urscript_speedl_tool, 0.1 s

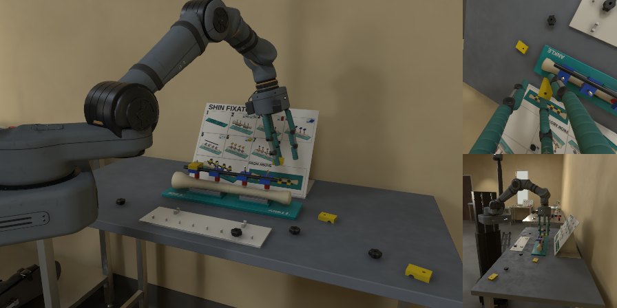R 158 271 998, 27 96 -5, -68 15 -72, 51. Base. Camera 1273, 1 26 97, 100 -2 0

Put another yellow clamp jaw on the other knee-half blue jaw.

speedl(in_tool([-0.183, 0.141, -0.092, -0.08, 0.03, 0.16]), a=5)
rq_move(172)
set_base([0.000, 0.000, 0.00])
